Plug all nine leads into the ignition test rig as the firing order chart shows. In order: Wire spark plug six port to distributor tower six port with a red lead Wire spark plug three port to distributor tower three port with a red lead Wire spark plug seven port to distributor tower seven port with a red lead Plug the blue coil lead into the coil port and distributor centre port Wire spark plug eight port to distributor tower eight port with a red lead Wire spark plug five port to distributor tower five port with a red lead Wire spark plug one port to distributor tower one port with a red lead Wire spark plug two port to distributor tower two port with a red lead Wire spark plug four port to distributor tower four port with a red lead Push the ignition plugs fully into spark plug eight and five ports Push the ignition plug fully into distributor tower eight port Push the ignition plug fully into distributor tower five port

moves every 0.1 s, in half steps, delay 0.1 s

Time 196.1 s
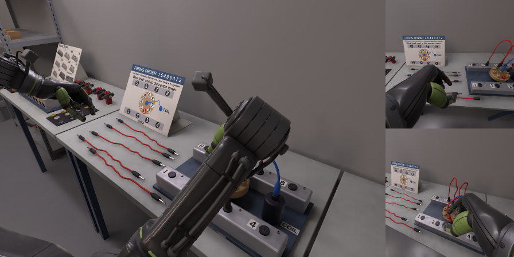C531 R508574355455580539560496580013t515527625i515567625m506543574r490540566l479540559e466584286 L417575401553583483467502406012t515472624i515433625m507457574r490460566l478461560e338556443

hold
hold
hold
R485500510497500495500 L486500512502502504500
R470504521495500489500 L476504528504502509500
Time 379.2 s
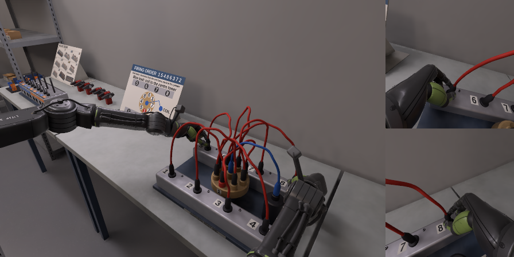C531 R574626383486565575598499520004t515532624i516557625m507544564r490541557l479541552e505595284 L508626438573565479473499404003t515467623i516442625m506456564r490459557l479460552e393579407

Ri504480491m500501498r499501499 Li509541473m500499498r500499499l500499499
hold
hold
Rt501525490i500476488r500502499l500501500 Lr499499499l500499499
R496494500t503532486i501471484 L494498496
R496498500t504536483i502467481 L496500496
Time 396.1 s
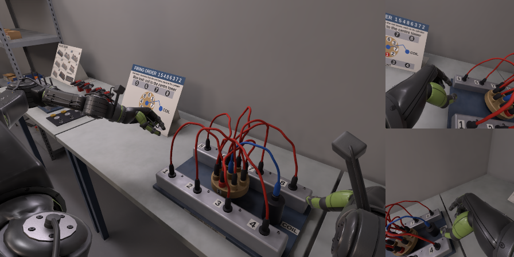C531 R558581324486565575598499519032t515514624i515579625m507543574r490540566l478540559e493553224 L465604426573564476469500405012t515472624i515434626m506456574r490460566l479461559e350572437

hold
hold
hold
hold
L499500503
hold
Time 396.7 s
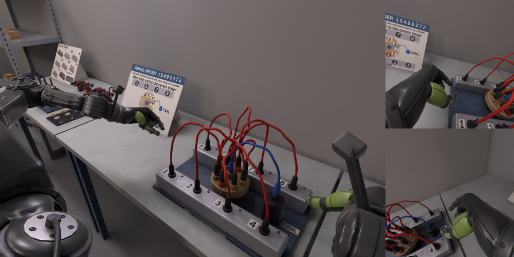C531 R558581325486565575598499519032t515514624i515579625m507543574r490540566l478540559e493553224 L465604425573565476469500405012t515472624i515434626m506456574r490460566l479461559e349572437

hold
hold
B495500500
B483502500
B468504500
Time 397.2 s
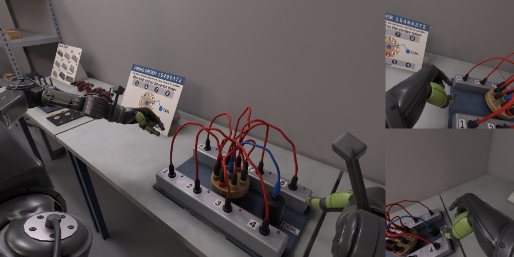C531 R558582324486565575598499519032t515514624i515579625m507543574r490540566l478540559e493553223 L465604425572565476469499405012t515472624i515434626m506456574r490460566l479461559e349572436

B458505500
B455504500
B460504500
B473503500
B488501500
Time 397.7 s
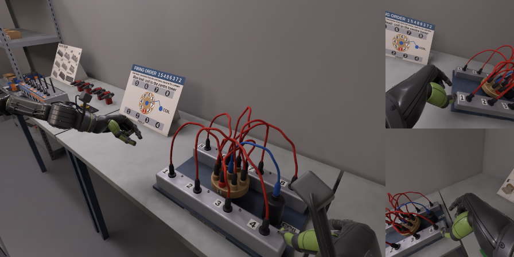C531 R539580306487564575598498519032t515514624i515579625m507543574r490540566l478540559e476553207 L446603407573564477469501405012t515472624i515434626m506456574r490460566l479461559e332572420

hold
hold
hold
hold
hold
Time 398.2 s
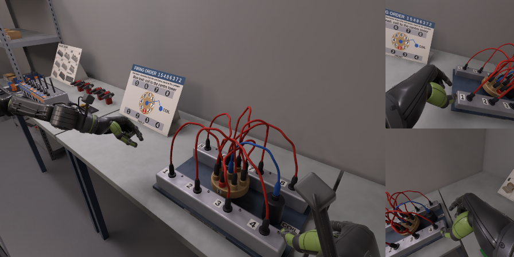C531 R541582308486565575598499519032t515514624i515579625m507543574r490540566l478540559e476553207 L448604409572565476469500405012t515472624i515434626m506456574r490460566l479461559e332572420

hold
hold
hold
hold
L505500493500496500500
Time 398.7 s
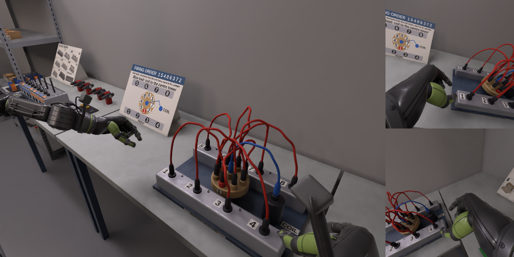C531 R541581307486565575598499519032t515514624i515579625m507543574r490540566l478540559e476553207 L448604409573565476469500405012t515472624i515434626m506456574r490460566l479461559e332572420

L513502480500490500500
L524508468500480500500
L536512460500474500500
L545512456500470500500e619518502
L549512454500468500500e630516492
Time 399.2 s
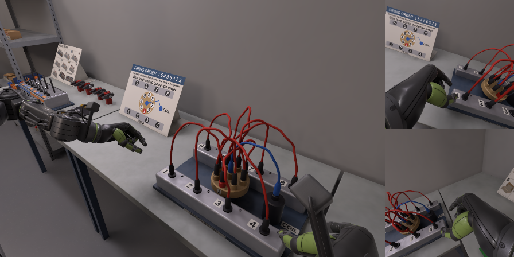C531 R541581307486565575598499519032t515514624i515579625m507543574r490540566l478540559e476553207 L456607401576565490488500401012t515472624i515434626m506456574r490460566l479461559e353576421

L549512454502472499500e624518481
L549514458502478499500e611518472
L548516465500482500500e592518470
L548514472500484500500e583516466
L549514473500486500500e573514466
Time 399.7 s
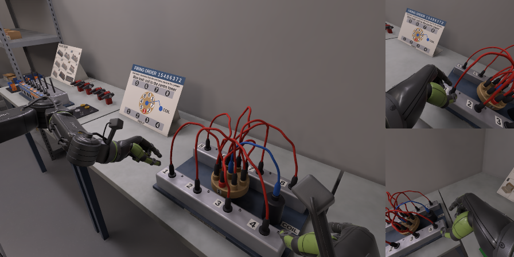C531 R541581307486565575598499519032t515514624i515579625m507543574r490540566l478540559e476553207 L469610391576564505507500400012t515472624i515434626m506456574r490460566l479461559e377580416

L550514475499490498500e566512463
L548512481499492498500
L545510487501492497500
L539508494e533520472
L538508499501498497500e523528475
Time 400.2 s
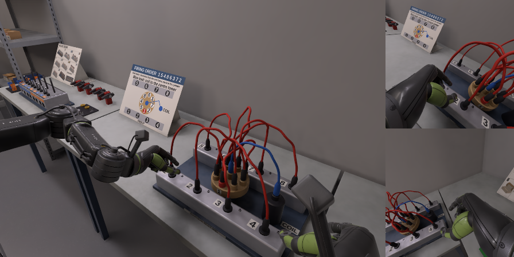C531 R541581307486565575598499519032t515514624i515579625m507543574r490540566l478540559e476553207 L483614386576564513516500401012t515472624i515434626m506456574r490460566l479461559e394584406

L536508505500500496500e517522480
L533508508500502496500e512512488
L529506513502504495500e506516490
L528504515502506495500e500526491
L528500515500508496500
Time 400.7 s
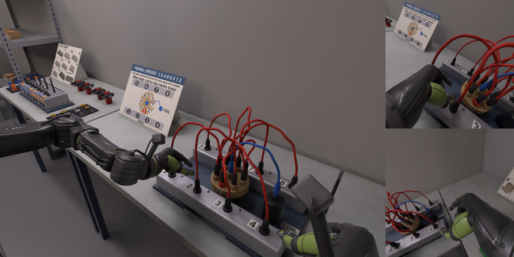C531 R541581307486565575598499519032t515514624i515579625m507543574r490540566l478540559e476553207 L493617389578561512515500401012t515472624i515434626m506456574r490460566l479461559e398590402

L527498514501512497500
L526496512502518499500
L525494510500522500500
L526492507499522503500
L525492505499520503500
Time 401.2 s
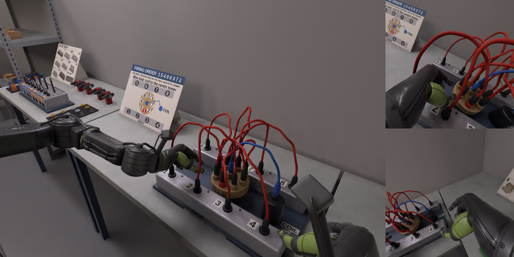C531 R541581307486565575598499519032t515514624i515579625m507543574r490540566l478540559e476553207 L502617392580560500499500400012t514472624i515434626m506456574r490460566l479461559e397591402

L517494503500514500500
L510494502500508500500
L503496501500504500500
L500496500500502500500
Lt501500500
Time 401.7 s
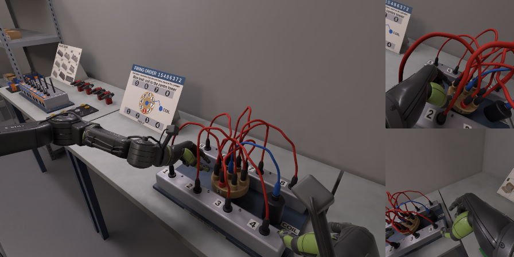C531 R541581307486565575598499519032t515514624i515579625m507543574r490540566l478540559e476553207 L506616392578561491489500401012t515472624i515434626m506456574r490460566l479461559e396589403

hold
hold
hold
L496498497
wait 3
L499498498
L505500497
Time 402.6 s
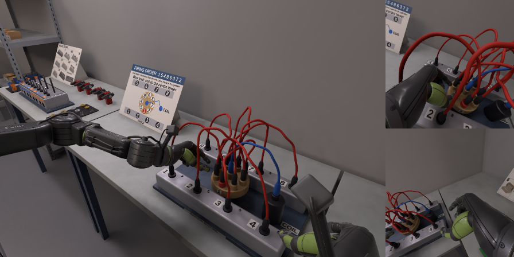C531 R541581307486565575598499519032t515514624i515579625m507543574r490540566l478540559e476553207 L506616392578561492489500401012t515472624i515434626m506456574r490460566l479461559e396589403

L512504496
L515506495
L518508496e520494486
L518508496t500495500i501507499e519498484
L514504497i501507500e515500486
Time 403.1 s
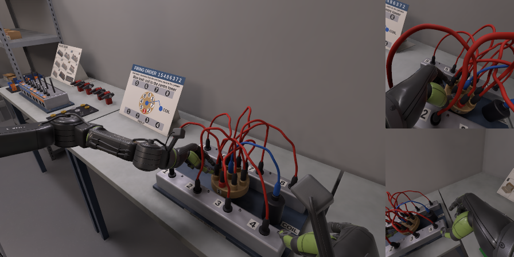C531 R541581307486565575598499519032t515514624i515579625m507543574r490540566l478540559e476553207 L511618391578561491489500401010t515471624i515436626m506456574r490460566l479461559e400589400

L510502497i501506500
Lt500496500i501505500
L501500497t501491498i501510497m500500499r500500499
Lt503474490i505527488m500500497r500500497l500499498
Lt506459479i509540476l501500497
Lt507456475i510542472m500500497r500500497
